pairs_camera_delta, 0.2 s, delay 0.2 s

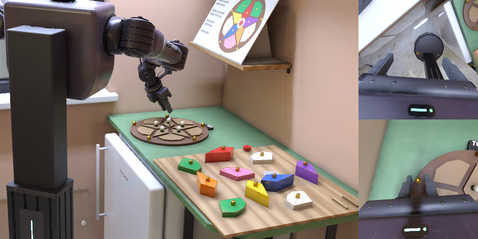R -52 -45 2336, 38 70 60, 63 28 -72, 27. L -476 -336 1999, -5 95 31, 96 13 -24, 110. Base. Camera 755, 5 -95 -32

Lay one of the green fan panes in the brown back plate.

R: position x=+9 y=-15 z=-59 rotation rx=-2.2 ry=+6.1 rz=+4.9 grip=+4 | L: position x=+0 y=+0 z=-1 rotation rx=+0.1 ry=+0.0 rz=+0.0 | base forward=+0 left=+0 turn_left=+0.0
